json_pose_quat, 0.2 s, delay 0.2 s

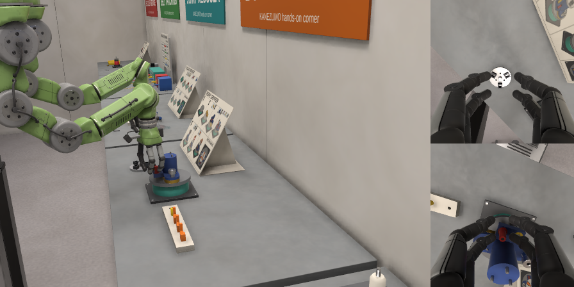R 437 -13 111, 1 0 -100, -35 94 -1, 22, tips 18 -19 146, 18 19 147, -18 20 146, -18 -20 147. L 452 335 160, 0 0 -100, 81 -58 0, 39, tips 18 28 147, 18 -27 146, -18 -28 146, -18 28 147. Base. Camera 304 -1471 645, 23 93 -30, 97 -25 -3
{"right": {"position": [0.437, -0.013, 0.111], "rotation": [0.004, -0.178, 0.984, -0.002], "gripper": 0.022, "thumb": [0.018, -0.019, 0.146], "index": [0.018, 0.019, 0.147], "middle": [-0.018, 0.020, 0.146], "ring": [-0.018, -0.020, 0.147]}, "left": {"position": [0.452, 0.335, 0.160], "rotation": [0.001, -0.889, -0.458, 0.001], "gripper": 0.039, "thumb": [0.018, 0.028, 0.147], "index": [0.018, -0.027, 0.146], "middle": [-0.018, -0.028, 0.146], "ring": [-0.018, 0.028, 0.147]}, "base": [0.000, 0.000, 0.000]}

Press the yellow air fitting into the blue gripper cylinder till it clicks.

{"right": {"position": [0.440, -0.020, 0.154], "rotation": [0.005, -0.147, 0.989, -0.004], "thumb": [0.019, -0.019, 0.146], "middle": [-0.018, 0.019, 0.147], "ring": [-0.018, -0.020, 0.146]}, "left": {"gripper": 0.040, "thumb": [0.018, 0.028, 0.146], "index": [0.018, -0.028, 0.146], "ring": [-0.018, 0.028, 0.146]}}
